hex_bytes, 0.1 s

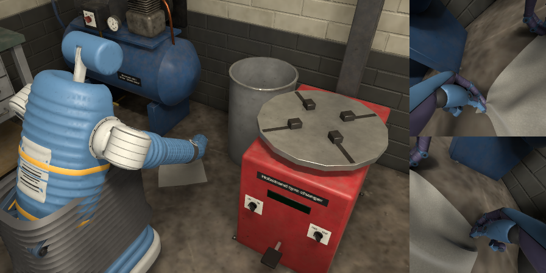R -64 1567 1752, 0 100 -6, -10 6 99, 0, tips 21 56 141, 23 69 142, 6 70 142, -9 31 71. L -300 1566 1748, 0 100 -7, -3 -7 -100, 0, tips 9 -36 143, 19 -46 141, 1 -51 142, -9 -36 58. Camera 1584, -1 62 78, 100 1 0

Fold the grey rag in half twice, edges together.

8048047F6800800800FFF8008008008008008008008008008008008008008007F9800800800FFF800800800800800800800800800800800800
